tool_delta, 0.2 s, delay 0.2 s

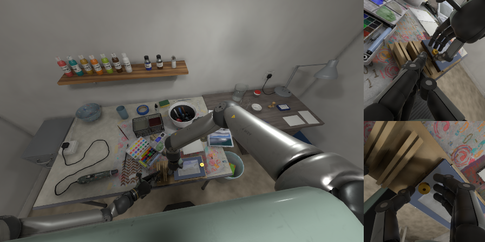R -43 841 270, 0 100 0, 54 0 84, 36, tips 0 -28 145, 23 26 146, 0 26 147, -23 26 147. L -143 813 213, 60 46 66, 79 -43 -43, 0, tips 0 -22 143, 23 -3 154, 0 -32 158, -23 -8 156. Base. Head -9 52. Camera 888, 0 78 62, 100 0 0

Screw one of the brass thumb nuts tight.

R501500499500500500488t500507500i500493500m500492500r500493500 L496498501501499500500t500485490i500494501m500518499r501480502 B500500500 E499500
